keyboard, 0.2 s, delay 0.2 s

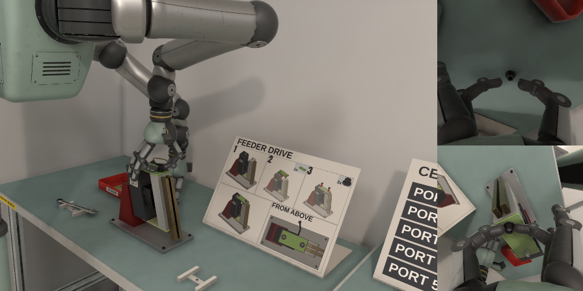R -144 391 1058, 0 100 0, -91 0 -42, 14, tips 0 -18 129, 23 77 146, 0 14 131, -23 78 145. L -118 574 1294, 0 100 -2, 16 2 99, 24, tips 0 22 129, 23 -102 129, 0 -20 131, -23 -102 129. Base. Camera 598, 2 28 96, 100 -6 0

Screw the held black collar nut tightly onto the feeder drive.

R> z4 thumb 0 -12 5 middle 0 14 6 L> x1
